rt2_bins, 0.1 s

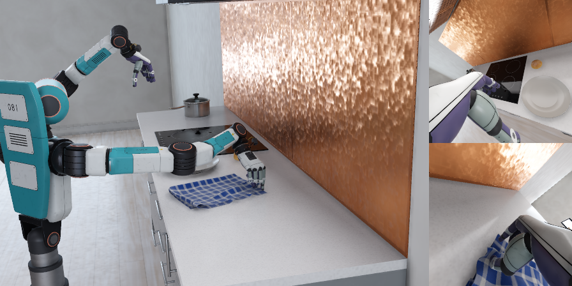R 576 -577 931, -2 -6 -100, -39 -92 6, 17, tips 15 23 122, 15 74 123, 7 37 87, -8 31 78, -18 32 71. L 560 -54 1314, 0 0 -100, -100 0 0, 93, tips 15 10 122, 21 -103 119, 4 -105 123, -13 -106 119, -28 -102 98. Camera -1073 -1524 1615, 80 55 -26, 56 -83 -5

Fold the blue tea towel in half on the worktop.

0 128 129 128 128 128 128 224 128 129 128 128 126 128 128 128 128 128 128 128 128 128 128 128 128 128 128 128 128 0 128 128 128 128 128 128 128 128 128 128 128 128 128 128 128
